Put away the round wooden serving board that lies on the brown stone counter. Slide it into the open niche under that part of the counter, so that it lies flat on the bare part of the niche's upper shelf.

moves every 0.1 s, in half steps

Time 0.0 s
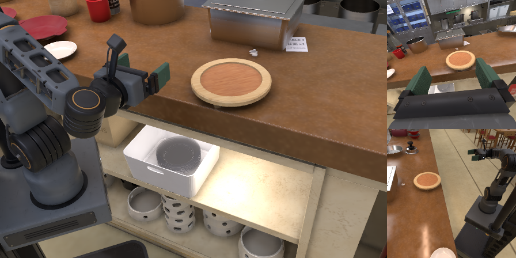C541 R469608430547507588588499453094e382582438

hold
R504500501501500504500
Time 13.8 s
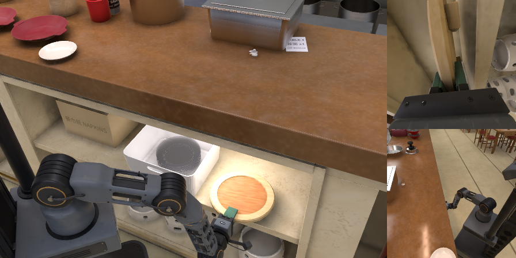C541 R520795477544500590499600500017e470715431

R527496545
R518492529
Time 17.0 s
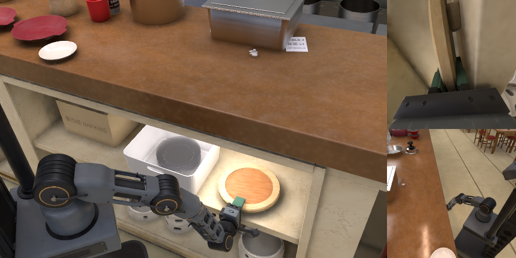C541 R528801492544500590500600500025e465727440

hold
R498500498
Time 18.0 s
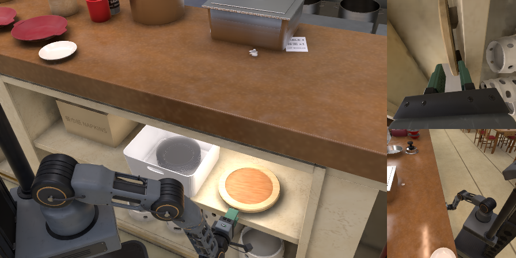C541 R519800475545500589500600500035e468721430

R459478419500500500540
R462466424500500500540
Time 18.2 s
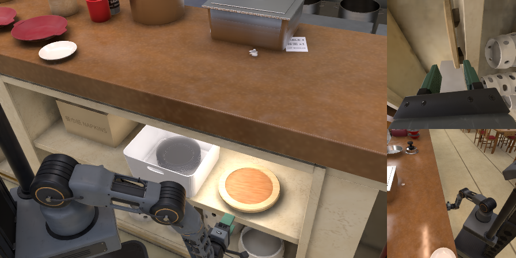C541 R515798466545500589500600500053e469717424

R467466437500498500540
R474472449500498500537
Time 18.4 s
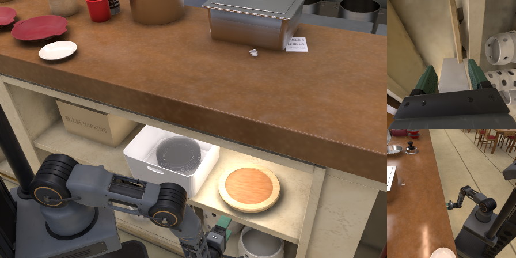C541 R513795461545500589500600500066e470712418

R483482465
R490488479
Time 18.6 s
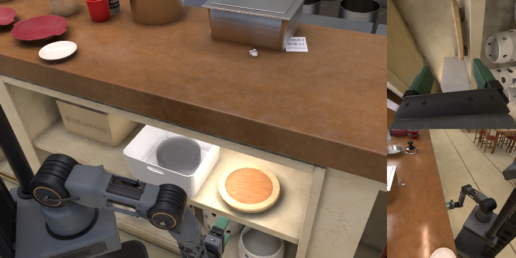C541 R510792457545500590500600500089e470710415

R496494491
hold
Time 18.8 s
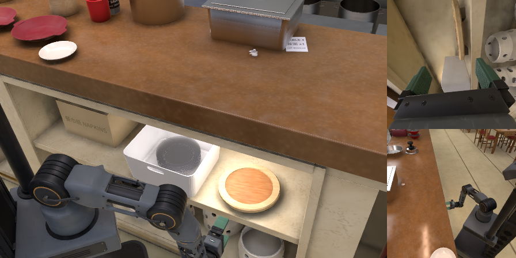C541 R510792456544500590500600500094e470709414

hold
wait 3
R500502500
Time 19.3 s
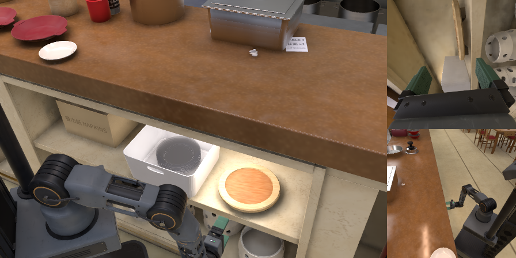C541 R510792456544500590500600500094e470709414

hold
hold
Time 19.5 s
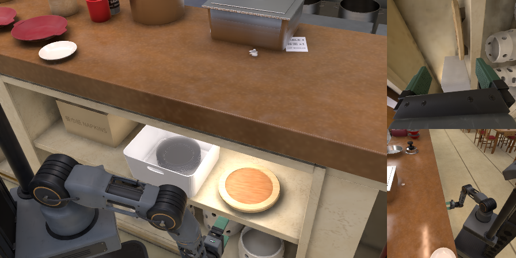C541 R510792456544500590500600500094e470709414

hold
hold
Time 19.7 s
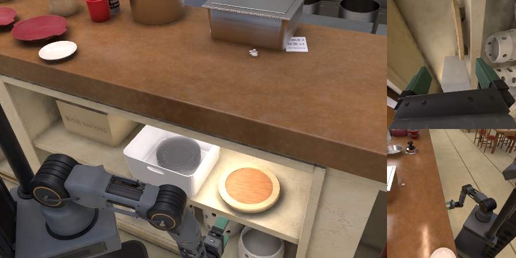C541 R510792456544500590500600500094e470709414

hold
hold
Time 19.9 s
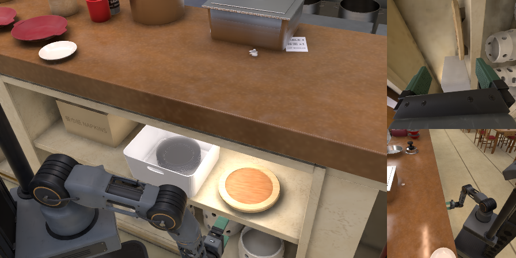C541 R510792456544500590500600500094e470709414

hold
hold
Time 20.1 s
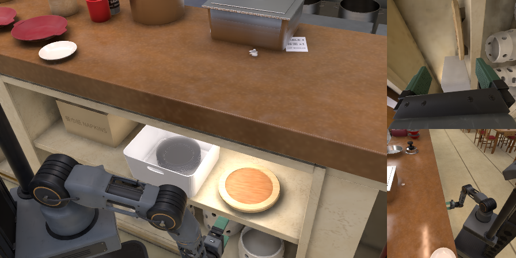C541 R510792456544500590500600500094e470709414

done
